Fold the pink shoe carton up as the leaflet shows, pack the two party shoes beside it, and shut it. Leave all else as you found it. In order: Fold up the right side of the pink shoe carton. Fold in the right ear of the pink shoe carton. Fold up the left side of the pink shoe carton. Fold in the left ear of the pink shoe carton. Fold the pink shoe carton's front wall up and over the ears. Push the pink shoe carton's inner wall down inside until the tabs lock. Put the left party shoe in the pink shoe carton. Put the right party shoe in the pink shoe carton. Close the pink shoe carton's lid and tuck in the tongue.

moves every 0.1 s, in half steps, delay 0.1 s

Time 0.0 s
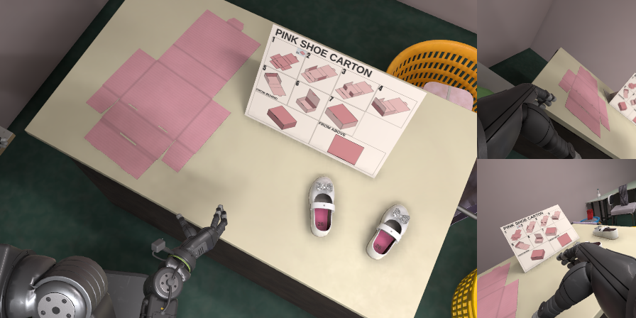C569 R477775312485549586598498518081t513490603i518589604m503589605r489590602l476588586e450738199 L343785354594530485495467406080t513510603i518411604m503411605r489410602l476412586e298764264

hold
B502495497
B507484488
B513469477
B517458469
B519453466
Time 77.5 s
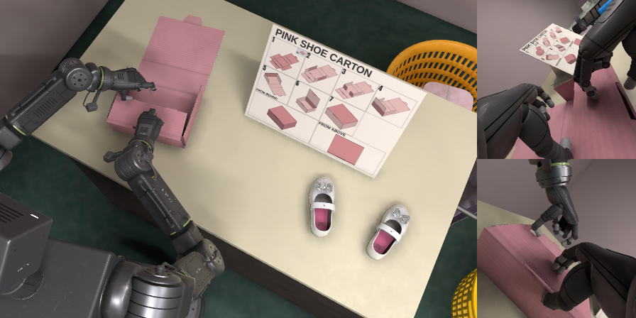C569 R438800380506593537513462592038t512514604i520564605m505565606r492534555l482533550e476795286 L431796403525596507406526478035t512494594i513428595m505463562r492466556l482467550e345768346

R502502501m501499500 L493510493
R501502503 L495510494498502499500
R503504507 L497512498
R503504507 L499512502
R503504509m500501500 L501508506
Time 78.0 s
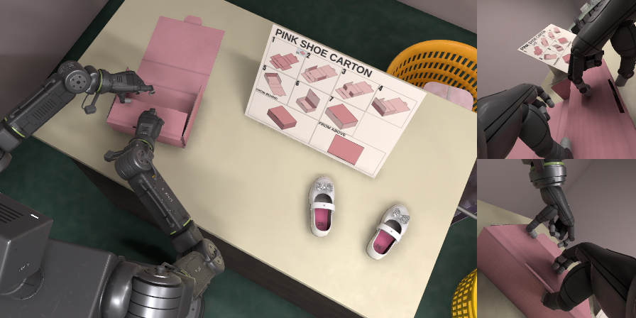C569 R439800381506593537513462592037t512514604i520564605m506563605r492534555l482533550e476795286 L430798402526596506406527479035t512494594i513428595m505463562r492466556l482467550e345769345

R504504508 L503504507
L502504504
R502500501t501501501 L502508501
Rm499500500 L501512498
L501514498
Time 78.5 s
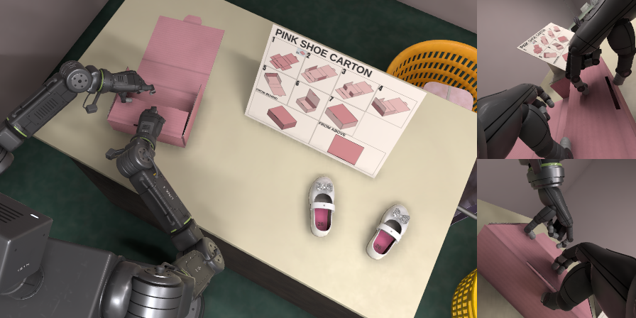C569 R439801383506593537513462592038t513514604i520564605m506564605r492534555l482533550e476795287 L430800404526596506406527479035t512493594i513428595m505463562r492466556l482467550e346769345

L501514498
L501514496
L501514496
L499514494t501501500
L499514494
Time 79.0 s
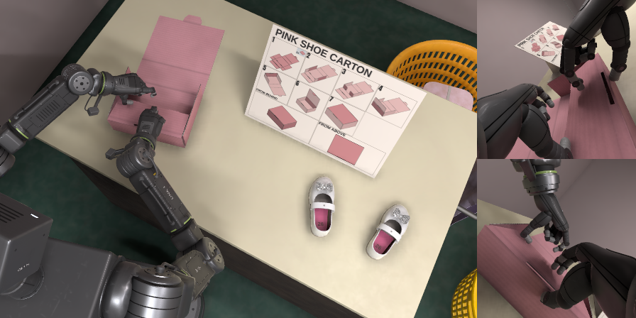C569 R439801383506593537513462592038t513514605i520564605m505564605r492534555l482533550e476795287 L431803403526596506406526479035t512494594i513428595m505463562r492466556l482467550e347770344

L497514493
Rt500501499 L497510493t501501500
L499506494
hold
hold
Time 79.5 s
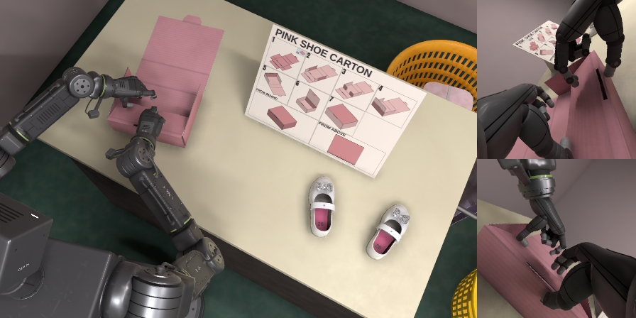C569 R439801383506593537513462592038t513514604i520564605m505564605r492534555l482533550e475795287 L430805403526596506406526479035t512494594i513428595m505463562r492466556l482467550e346771343

hold
R500502500498500499500 L499502497
R500504500497500501500 L499506494
R500506500494500501500 L497510493
R503508499494500501500 L497512491
R503508499494500501500 L497512491
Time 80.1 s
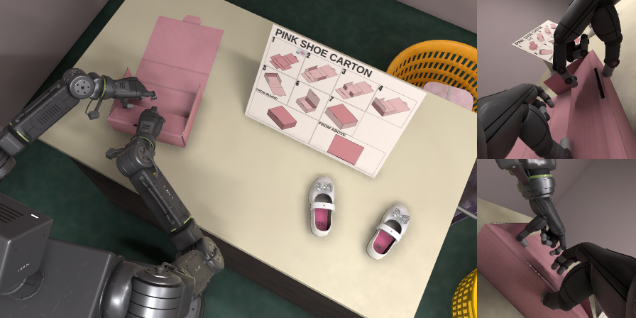C569 R439802383506593536513464592037t513514604i520564605m505564605r492534555l482533550e475795287 L430806402526596506406526479035t512494594i513428595m505463562r492466556l482467550e346771343

R502510501494500501500 L498512489
R500510500494502501500t499501501 L500512490t502502500
R500510500493502500500 L500510490
R500510500492502502500 L498510489
R502510501492502502500t500501500 L498510489
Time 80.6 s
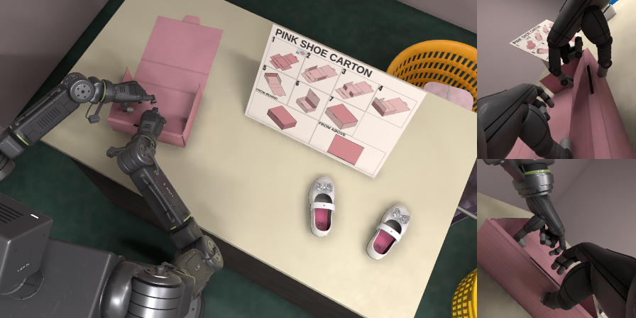C569 R439804383505595531514468594038t512514605i520564605m505564605r492534555l482533550e475795288 L430809401526596506406526479036t512494594i513428595m505463562r492466556l482467550e345773342

R500510500492502502500 L496510488
R500508500494502501500 L498508489
R500506500494502501500 L498506492
R500502500497502501500 L499502494
Lt502500500
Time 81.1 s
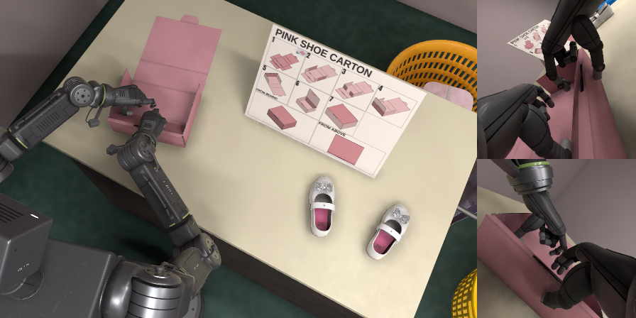C569 R439806383505596526516474595038t512514605i520564605m505564605r492534555l482533550e474794289 L429811399526596506406526479036t513494594i513428595m505463562r492466556l482467550e344774340

Rt501501499
Lt503500500
hold
R500500493500498500500t501500500i500495500m500495500
R499500487500496500500
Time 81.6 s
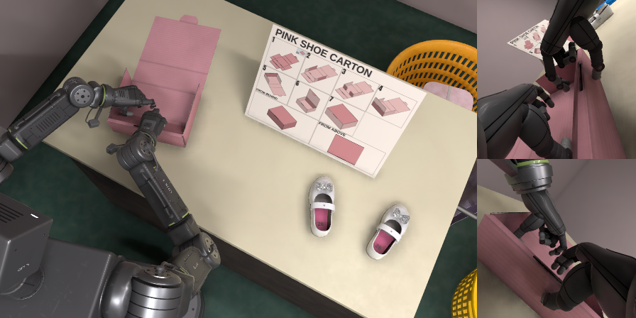C569 R439807383505597525516474595038t512513604i520564605m505564605r492534555l482533550e473794289 L429811399526596506406526479036t514494594i513428595m505463562r492466556l482467550e344774340

R499502484i500495500m500495500 Lt503501501
R499502484i500495500m500495500
R496502488i500495500m500495500
R497502491i500495500m500495500
Rt500509499i500496499m500497499 L501488503500498500500t498499500
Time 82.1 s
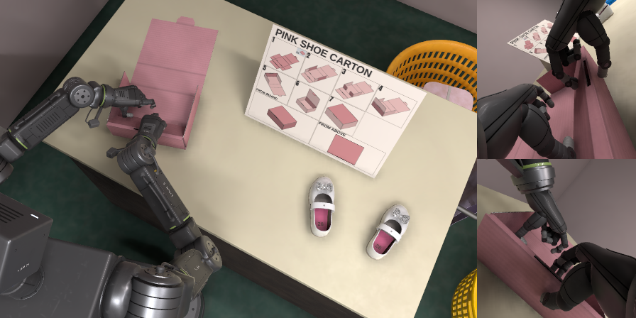C569 R439807381505597525514474596031t513513604i520557605m505557605r492534555l482533550e474795288 L429811399526596506406526479037t517495594i513428595m505463562r492466556l482467550e344774340

Ri500498499r500500499l500500499 L502472511501496498500t496499500
Rt500510499i500497499m500497499r500500498 L497446522502494494500
Rt500510499i499495499m500496499l500500498 L490422532504494488500
Rt500510499i499494499m500495498 L484412545504496483500
Rt501511498i499493498m500493497r500500499 L483418559503496485500
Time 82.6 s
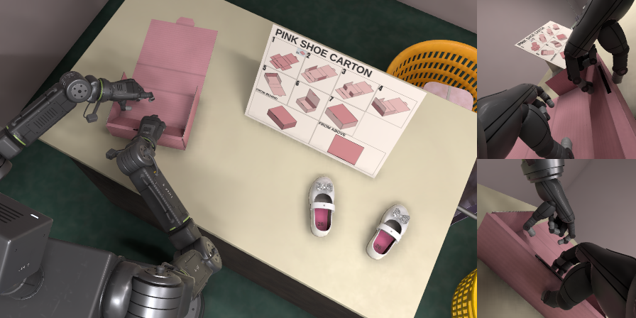C569 R439807380505597525514475596027t513516604i520556605m505556605r492534554l482533549e474795287 L429804402528596507407529477036t513494595i513428595m505463562r492466556l482467550e343772342

R501498498t501512498i499492498m500493498 L484440576504498488500
Rt501513497i499492498m500493498r500500499l501501499 L485460595
Rt501513497i499492498 L487478581503500495500
Rt501513497i499492498m500493498r499501499 L495488550
Rt501513497i499492498m500493497l500500499
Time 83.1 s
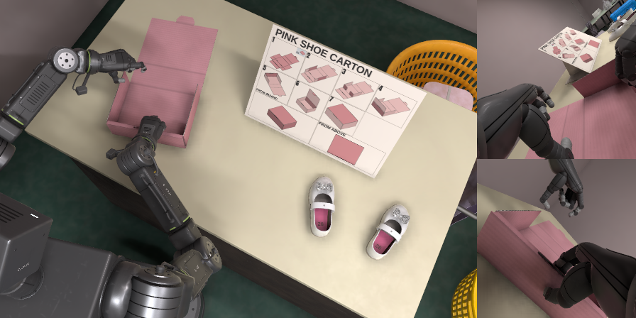C569 R439807380505597525514475596016t513523603i519552605m505551604r492534553l482534547e474795287 L425792418536593509410537476036t513494595i513428595m505463562r492466556l482467550e349765348

Rt502513497i499491497m499492497r500500499
Rt502514496i499490497m499491497r500500499 L499498497
Rt502516495i499489496m499490496
Rt502518494i498488496
Rt502520493i498488496m500489495
R499498497506500499500t503521493i498488496r500501499l500500499
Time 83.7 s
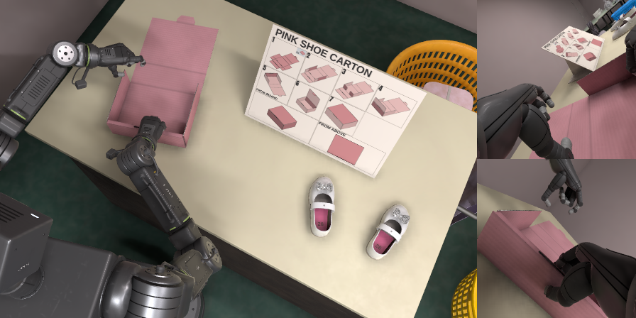C569 R439807380505597525514475596012t513524604i520549605m505549605r492534551l482534546e474795287 L425791421537593510411538476036t513494595i513428595m505463562r492466556l482467550e351763349

R499498497514500497500t503522492i498487495m500489495
R499498494521500498500t503524491m499488494
R500496493524500497500
R500498493519500496500t503525490i498486494m499487493r500500499e513504482
Rt503526489i498485493
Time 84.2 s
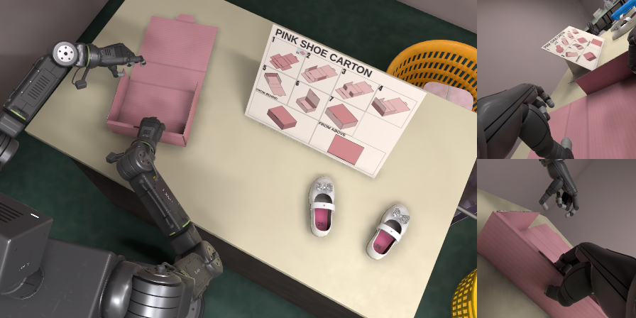C569 R439807380506594534514466593012t513525604i519549605m505548605r492535550l482534545e475796284 L425791421537593510411538476036t513494595i513428595m505463562r492466556l482467550e351763349

Rt503527488i498484493m498486492l500501499
Rt504528488m496485492
Rt505529487m497484491
Rt505530486r500500499
Rt506532485m497483490
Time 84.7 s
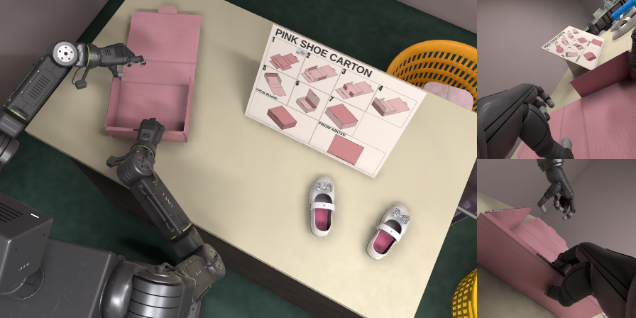C569 R439807380507592538514461591011t512524604i523547605m506549605r492535549l482534545e476796283 L425791421537593510411538476036t513494595i513428595m505463562r492466556l482467550e351763349

Ri494485493
Rt507533483i494484492
Rt508534483i495483492m499482489l500500499
Rt507534482i498481490
hold
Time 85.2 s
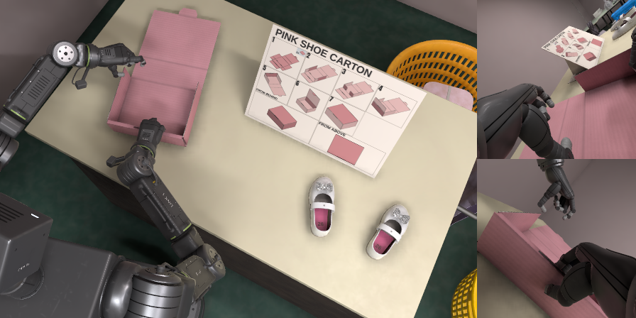C569 R439807380507592538514461591010t514525603i520549605m505548605r492535549l482535544e476796283 L425791421537593510411538476036t513494595i513428595m505463562r492466556l482467550e351763349

Rt504535481i494481490m500484490r500501499
Rt505535480i495479490m500482490
hold
R500498500499500502500t504536479i494477488m499482489
R500498500493500503500t503537478m499481488
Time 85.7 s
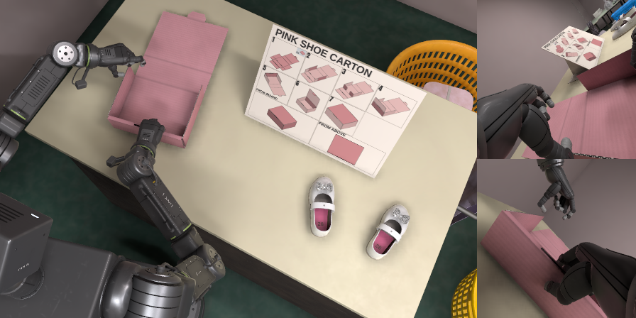C569 R439807380507592538514461591004t516529603i521547605m505544604r492536548l481534543e476796283 L425791421537593510411538476036t513494595i513428595m505463562r492466556l482467550e351763349

R499498502486500503500
R501498503481500504500
R501500503479500502500
R500504500
R499508497
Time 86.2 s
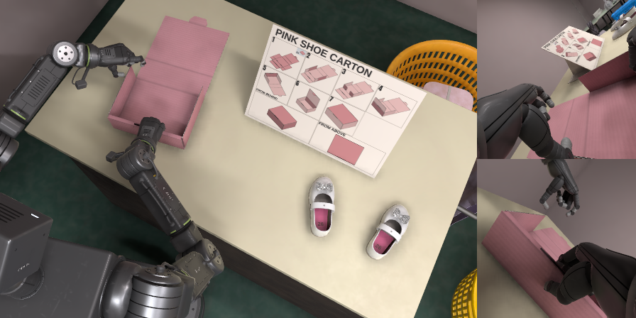C569 R439807381505596529515471595004t516528603i520546605m505544604r492536548l481534543e475795286 L425791421537593510411538476036t513494595i513428595m505463562r492466556l482467550e351763349

R498510496497498501500
R498512496
R499516497
R499520497
hold
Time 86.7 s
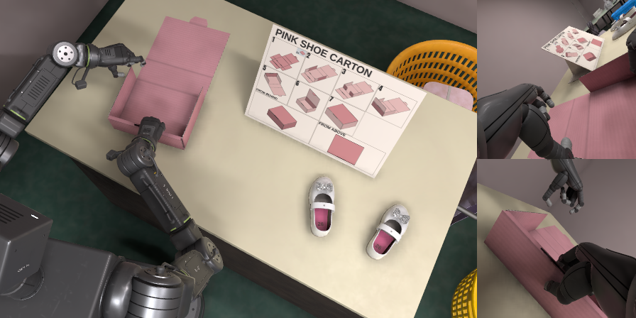C569 R438808380504596526514474595004t516529603i520546605m505544604r492536548l481535543e475795287 L425791421537593510411538476036t513494595i513428595m505463562r492466556l482467550e351763349

Rt502536478i494477487m499482488r500500499l500501499
Rt503537476i495479488m499482487
hold
hold
hold
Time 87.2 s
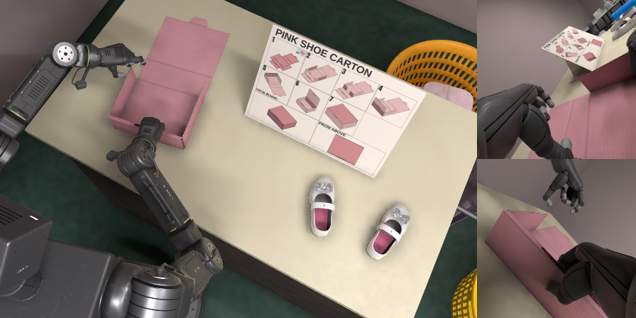C569 R438808380504596526514473595004t515530602i520547605m504545604r492536547l481535543e475795287 L425791421537593510411538476036t513494595i513428595m505463562r492466556l482467550e351763349

R494508474 L507504486500512500500
R485502448 L514508473500522500500
R473500413 L514518473500522500500
R466502391 L509528480500516500500
R466502398m499483490 L502548487500512500500
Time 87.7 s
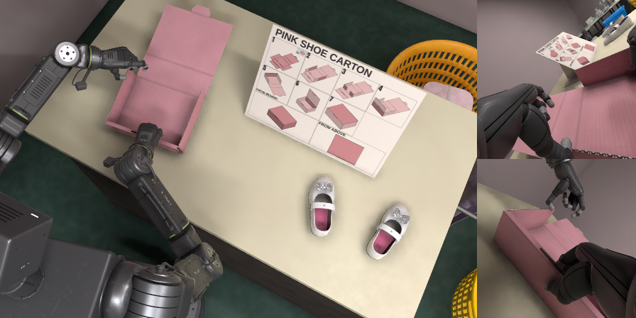C569 R436808371504596526514474596003t517530603i519547605m504544603r492536547l481535542e474798279 L427793418537593506409538485036t513494595i513428595m505463562r492466556l482467550e353764349

R473502423 L500568490500510500500
R485502455 L496576488
L496572485499504502500
L494550481
R502502494 L492530477
